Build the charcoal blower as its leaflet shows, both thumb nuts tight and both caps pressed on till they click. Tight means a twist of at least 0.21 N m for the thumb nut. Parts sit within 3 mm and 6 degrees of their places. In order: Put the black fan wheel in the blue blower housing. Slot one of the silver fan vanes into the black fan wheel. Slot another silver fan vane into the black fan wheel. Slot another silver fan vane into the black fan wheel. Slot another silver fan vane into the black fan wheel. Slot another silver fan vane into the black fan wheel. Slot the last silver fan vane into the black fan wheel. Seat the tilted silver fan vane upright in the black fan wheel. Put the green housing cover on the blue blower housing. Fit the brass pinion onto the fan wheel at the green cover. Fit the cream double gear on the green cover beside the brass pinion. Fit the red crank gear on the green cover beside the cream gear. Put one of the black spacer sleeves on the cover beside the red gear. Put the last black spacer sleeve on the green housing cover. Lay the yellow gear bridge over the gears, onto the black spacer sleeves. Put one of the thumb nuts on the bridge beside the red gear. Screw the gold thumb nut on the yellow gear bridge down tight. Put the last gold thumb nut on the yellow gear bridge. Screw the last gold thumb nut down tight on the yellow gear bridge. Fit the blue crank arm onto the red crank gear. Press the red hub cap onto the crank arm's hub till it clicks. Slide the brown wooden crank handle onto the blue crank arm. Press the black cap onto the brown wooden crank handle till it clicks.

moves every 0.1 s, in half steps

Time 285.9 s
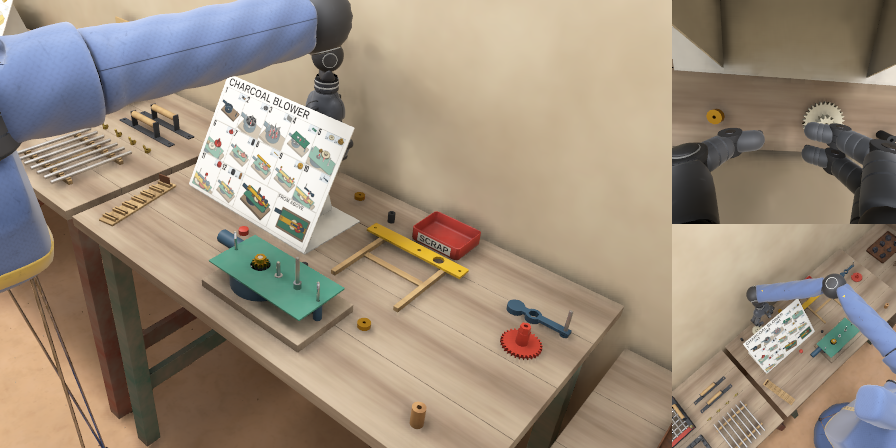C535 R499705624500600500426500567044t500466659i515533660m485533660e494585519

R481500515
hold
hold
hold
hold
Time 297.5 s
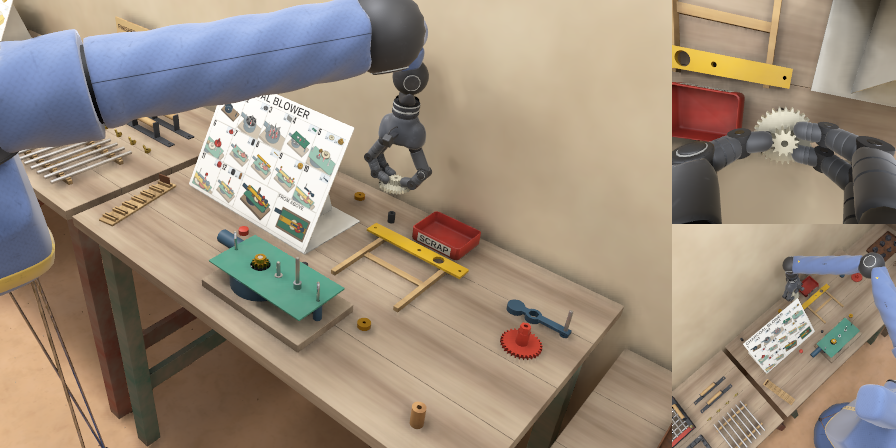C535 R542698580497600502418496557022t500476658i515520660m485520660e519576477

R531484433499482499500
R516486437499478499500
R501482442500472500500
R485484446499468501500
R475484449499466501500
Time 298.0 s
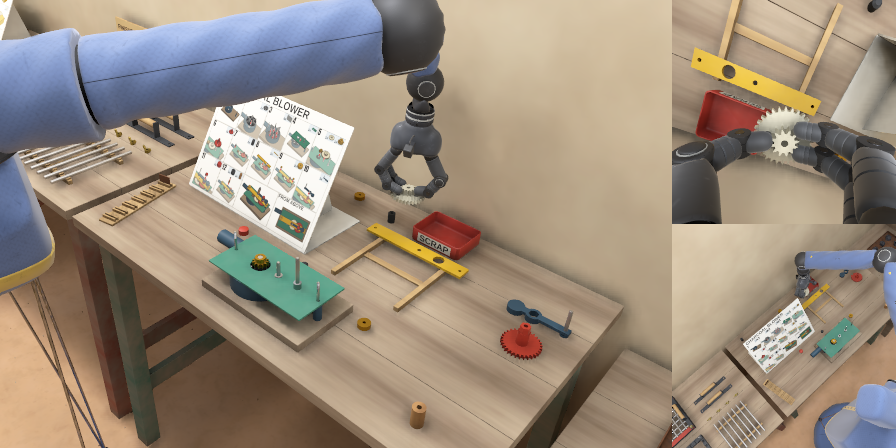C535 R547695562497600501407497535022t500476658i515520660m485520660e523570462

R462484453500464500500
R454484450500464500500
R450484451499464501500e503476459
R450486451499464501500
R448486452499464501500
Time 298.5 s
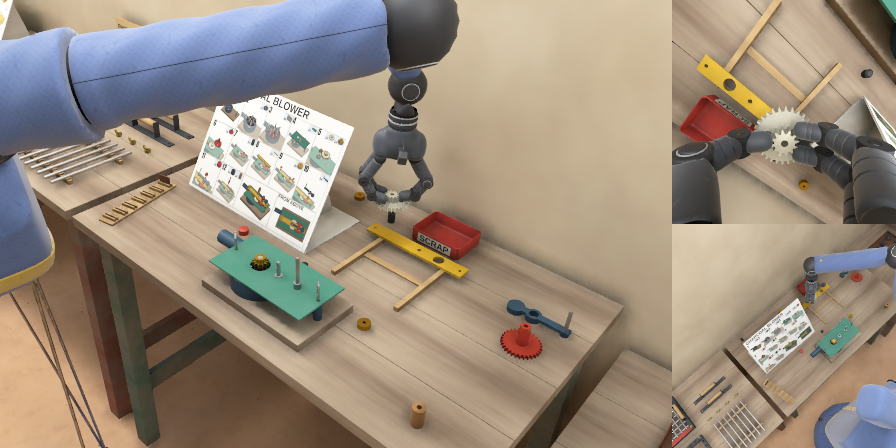C535 R536691549497600500400497503022t500476658i515520660m485520660e524563449

R448486452499464501500
R448486452499462501500
R446486452499464501500e502482463
R441488451499466501500e500484462
R436488450500470500500e500486462
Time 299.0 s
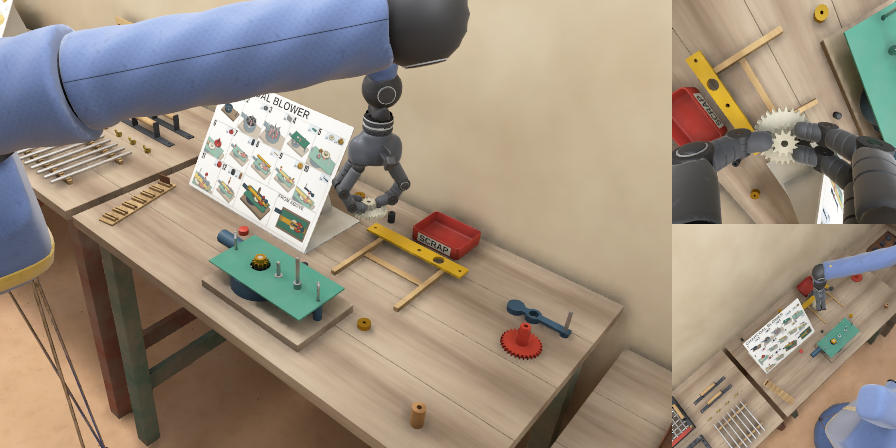C535 R524689537497600499404497473022t500476658i515520660m485520660e524558438

R431494452499472501500e500492462
R428492454499474501500e500494467
R426496454499474501500e500498470
R426496454499474501500e501496472
R427500456499474501500e501498475
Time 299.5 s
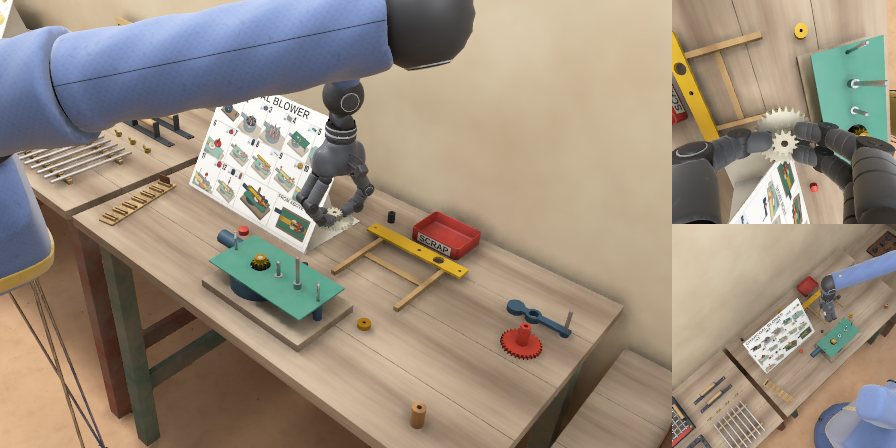C535 R505688523498600498415497448022t500476658i515520660m485520660e524555429

R430500456499474501500e501500475
R431500452499480501500e500504470
R432500446499486501500e502504466
R435504443499492501500e503508465
R440508446499494501500e503510468
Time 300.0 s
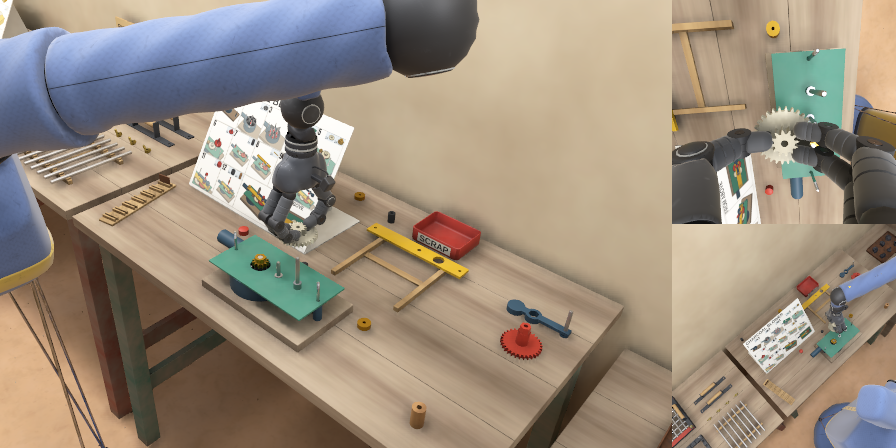C535 R487689510498600497425497434022t500476658i515520660m485520660e524555422

R453514454499494501500e503516470
R462518464e504518478
R478522479e505520487
R489526491e506520497
R496516498
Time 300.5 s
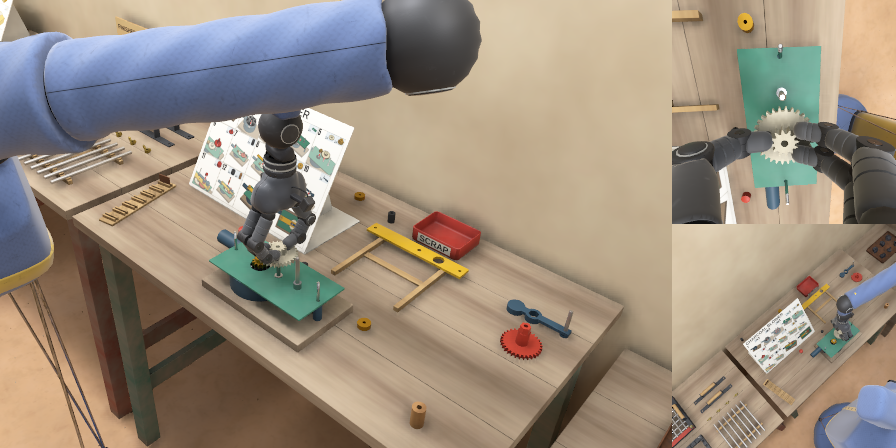C535 R480695502498600497426496432022t500476658i515520660m485520660e525559420

hold
hold
R497496500
hold
hold
hold
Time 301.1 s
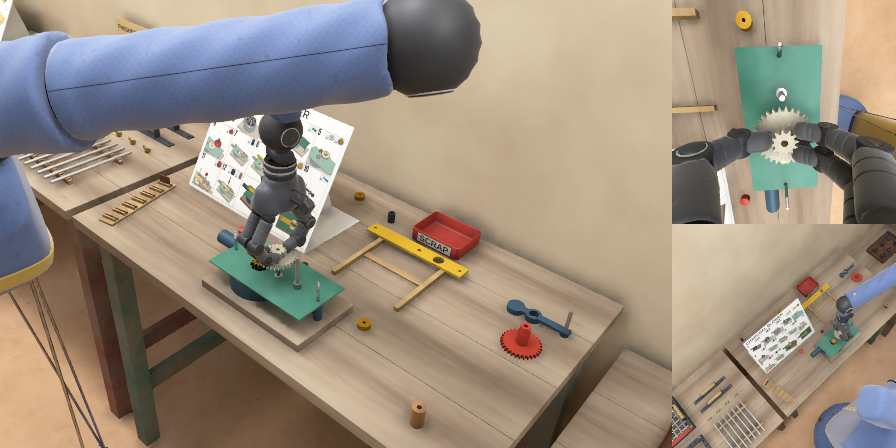C535 R480695502498600497426496432022t500476658i515520660m485520660e525560420

R497500500
R497502500
R497506500501500499500t500514493i500486491
R497506500
R497506500
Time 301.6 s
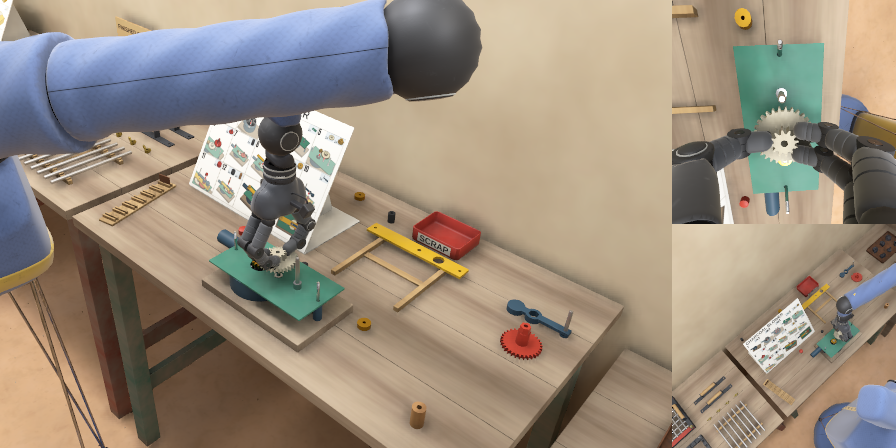C535 R480697501498600497426497432022t500476658i515520659m485520660e525561420

R497504500
R497504500
R497502500
R497502500
R496502501
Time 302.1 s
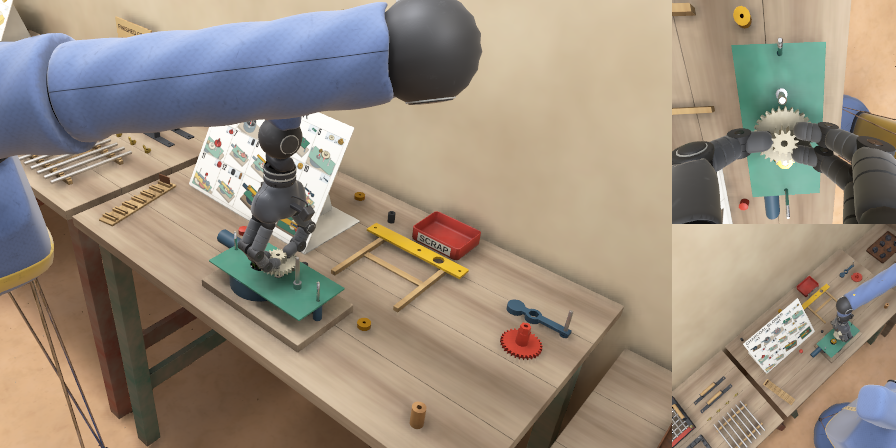C535 R480699501498600497426497432022t500476658i515520659m485520660e526562420

R496504501
R497504500
R497506500
R499506501e503520492
R499508501e505530487
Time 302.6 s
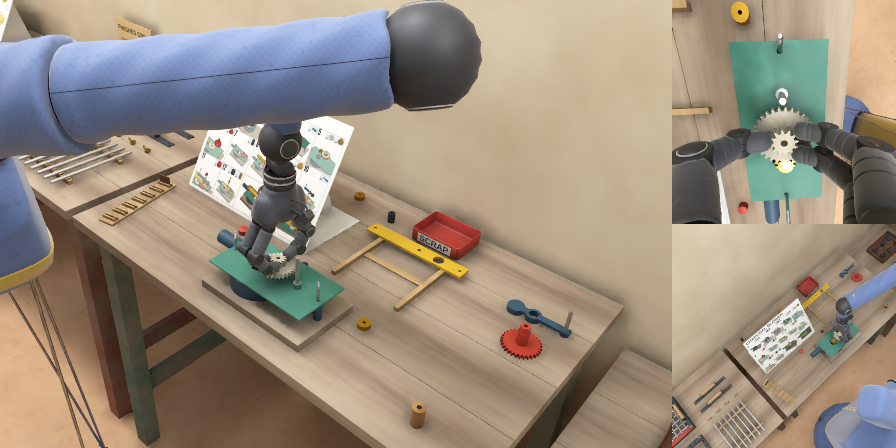C535 R480701502498600497426497432022t500476658i515520659m485520660e526564420

R497508500e505534485
R497510500e503530486
R497508500
R496506501i500487493
R496502501
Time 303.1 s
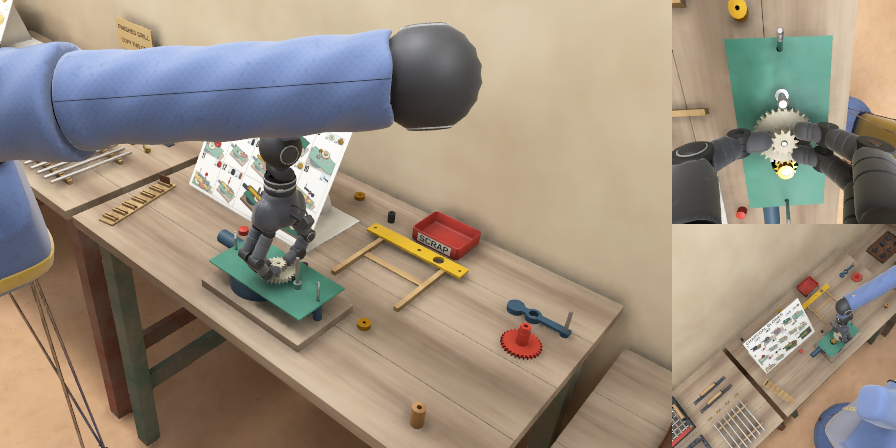C535 R480704502498600497426497432022t500476658i515520659m485520660e527570419

R497502500
R499502501
R499502501
R497502500
R497502500
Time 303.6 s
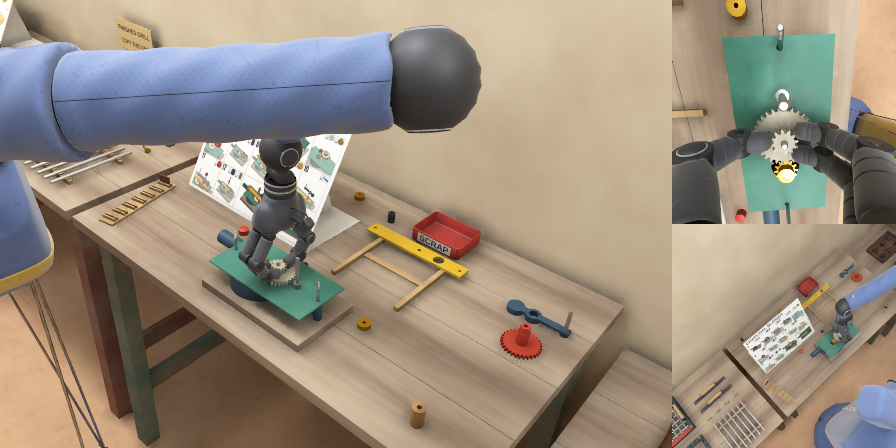C535 R480705501498600497426497432022t500476658i515520659m485520660e527570420

R497502500
R496502501
R496502501
hold
R497496500
hold
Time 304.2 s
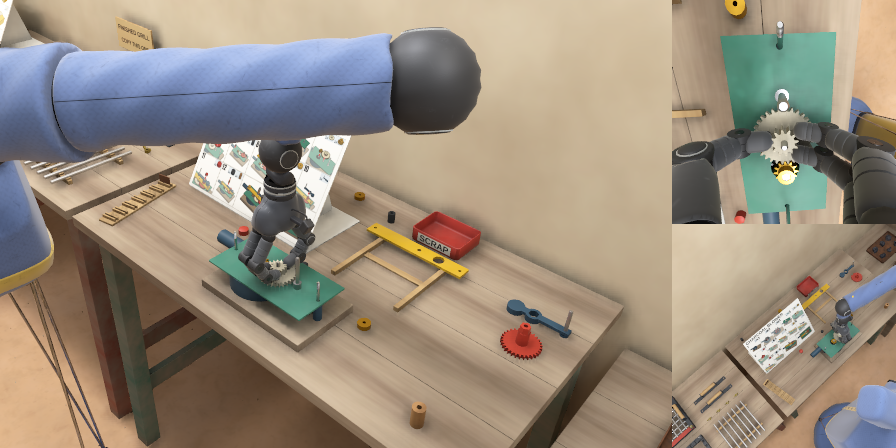C535 R480706502498600498426497432022t500476658i515520659m485520660e527571420

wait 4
Ri500487494
R499498501t500507497i500494497m500495498
Rt500499500i500499500m500499500
Rt500498500i500502500m500501500
Rt500497500i500503500m500503500
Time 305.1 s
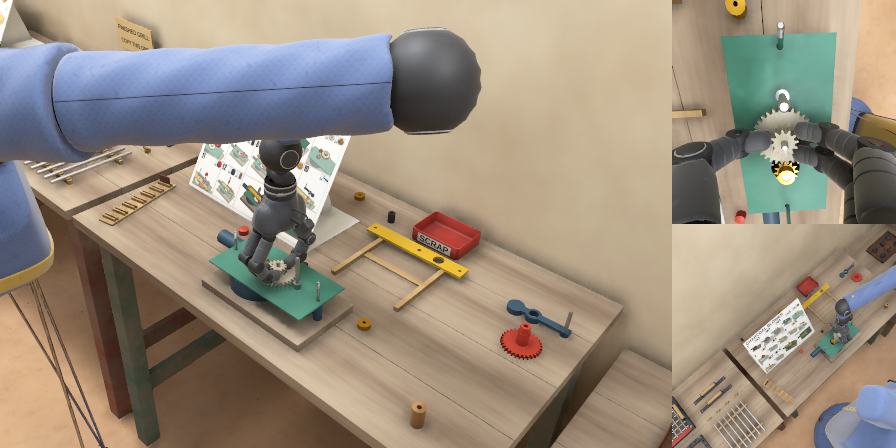C535 R480706502498600497426497432024t500474658i515521660m485521660e527571420

Rt500496500i500504500m500504500
Rt500491502i500510500m500510500
Rt500489501i500511501m500511500
Rt500492500i500508500
Rt500494500i500504500
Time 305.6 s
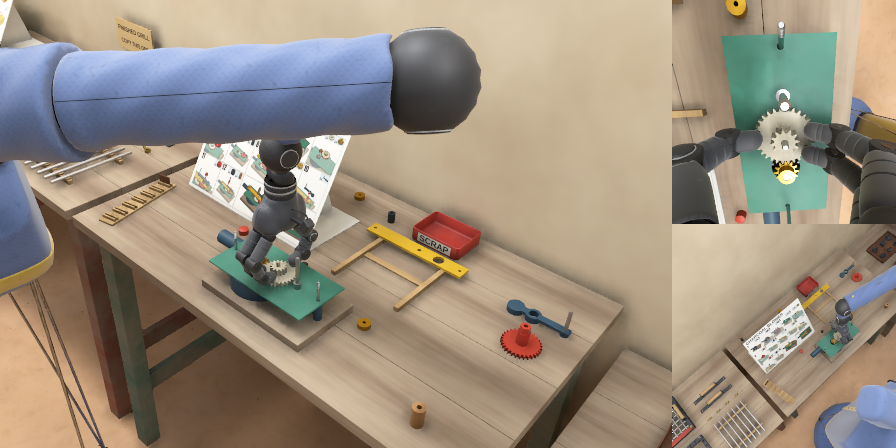C535 R480706502498600498426497432047t500463659i515532660m485533660e527571420

hold
hold
Rt500500501
Rt500501500
R497496500t500502500
R497492500
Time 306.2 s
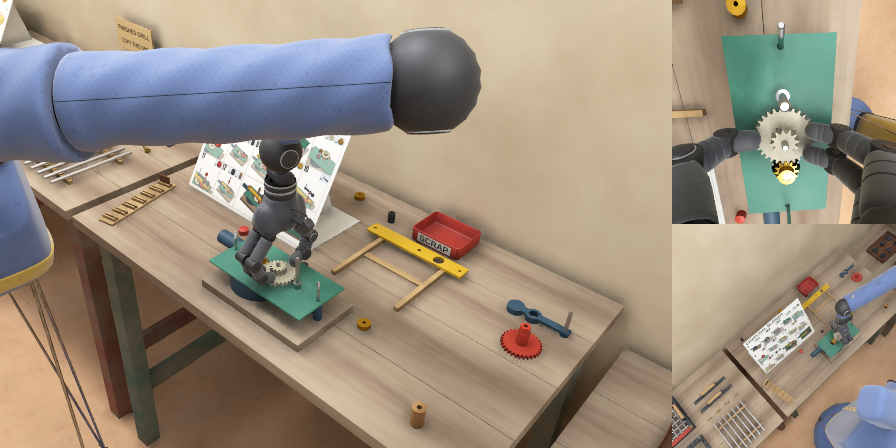C535 R480706502498600497426497432049t500462659i515533660m485534660e527571420

R497488500t500502500
R496476501t500503500
R496464501500498500500
R497450500501498499500
R499442499503498497500
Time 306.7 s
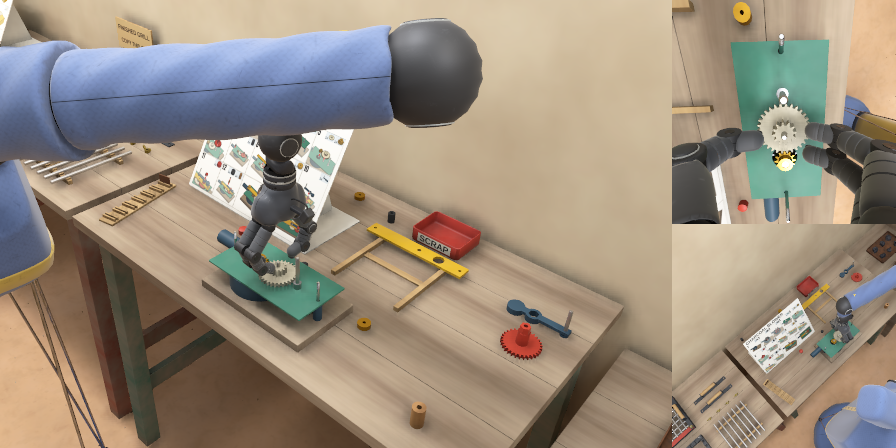C535 R480699502498600498427498432046t500465659i515533660m485534660e526567417

R497438500e491464476
R496438501501498499500e491464478
R499450501e492472483
R497468500
R497484500
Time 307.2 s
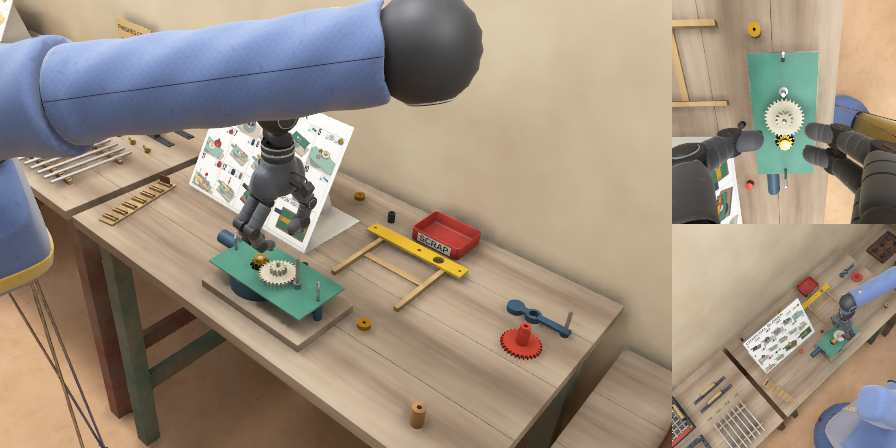C535 R480686502500600500428500431046t500465659i515533660m485534660e524559413

R497492500
hold
R497496503
hold
hold
